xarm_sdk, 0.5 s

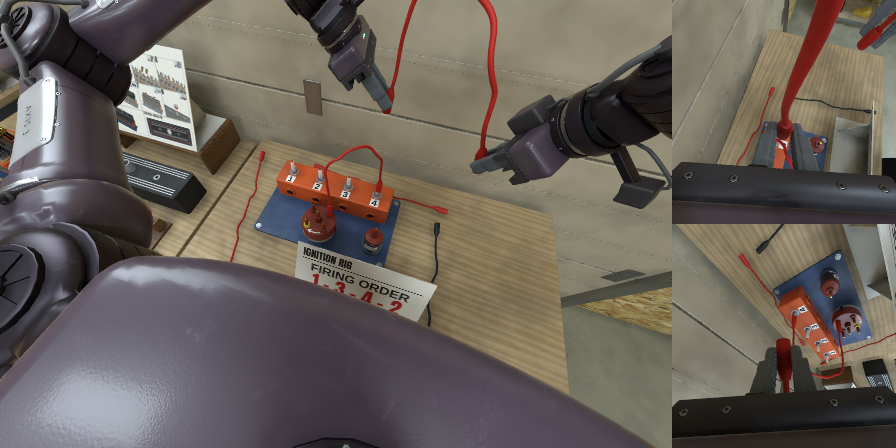R 454 -94 1234, 35 33 -88, -87 46 -18, 16. L 541 99 1239, 15 -63 -76, -97 -23 0, 16. Base. Camera 116 25 1518, 44 18 -88, 38 -93 0
right.set_servo_cartesian([454.1, -94.2, 1234.0, -168.4, 26.5, -112.6])
right.set_gripper_position(120)
left.set_servo_cartesian([540.6, 98.8, 1239.3, 179.8, -40.4, -76.5])
left.set_gripper_position(121)
base.move(0.0, 0.0, 0.0)

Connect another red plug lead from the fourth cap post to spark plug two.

right.set_servo_cartesian([422.3, -26.8, 1196.0, -175.9, 36.5, -104.2])
right.set_gripper_position(0)
left.set_servo_cartesian([544.3, 159.4, 1214.0, 179.7, -40.3, -84.0])
left.set_gripper_position(0)
base.move(-0.2, -0.1, 0.0)
